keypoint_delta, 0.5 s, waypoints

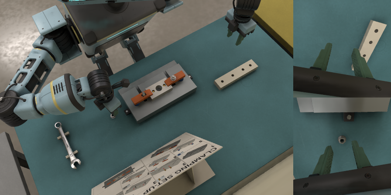R -199 931 405, 0 100 0, 68 0 -73, 40. L 305 870 681, 0 100 0, 53 0 -85, 42. Base. Camera 1002, -6 90 43, 100 6 0

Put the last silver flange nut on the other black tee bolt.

R495549497499500499501500501 L501500500 B500500500
